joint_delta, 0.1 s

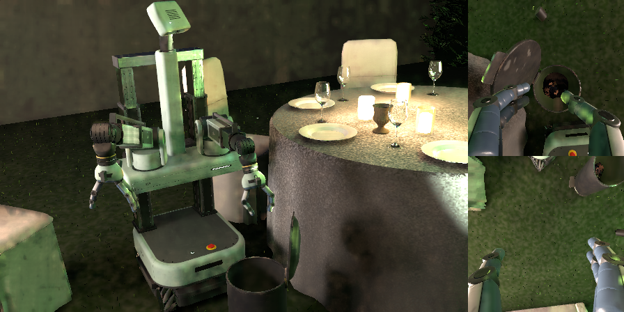R joints 25 110 246 0 -109 -80, 619 -437 789, 0 0 -100, 58 81 0, 126, tips 0 -75 146, 12 74 147, -12 74 147. L joints -10 96 88 -6 -78 87, 629 94 637, 33 5 -94, -21 -97 -13, 49, tips 0 33 145, 12 -33 147, -12 -34 147. Torso joints 301. Camera 1989 -645 1430, -85 40 -35, 44 90 -5

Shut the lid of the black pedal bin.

L520533536513411394492t500495500i500505500m500505500
